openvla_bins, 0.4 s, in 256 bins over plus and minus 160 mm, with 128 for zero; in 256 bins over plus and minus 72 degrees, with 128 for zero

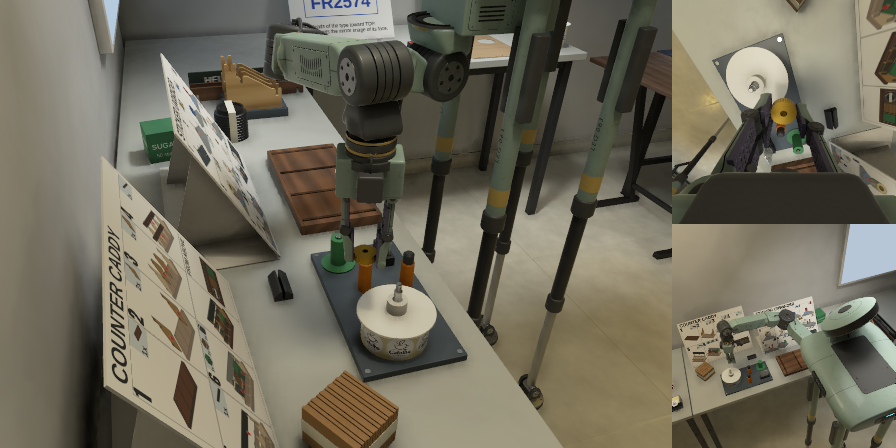R 40 33 775, -2 84 54, -100 -3 1, 30. Base. Camera 612, 2 -84 -55

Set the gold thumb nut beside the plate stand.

85 123 142 128 152 144 43 128 128 128
